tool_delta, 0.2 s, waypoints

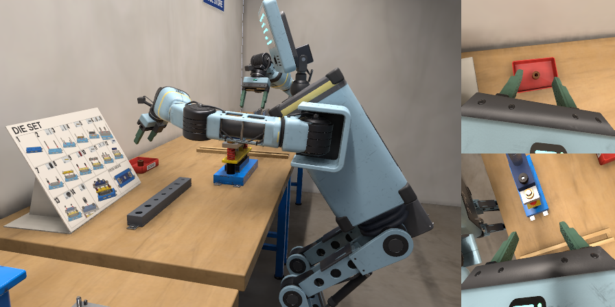R 96 173 1643, -19 88 -44, -92 0 39, 84. L -335 294 1468, -49 79 36, 59 0 81, 60. Base. Camera 420, 0 23 97, 100 -2 0

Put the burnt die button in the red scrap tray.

done
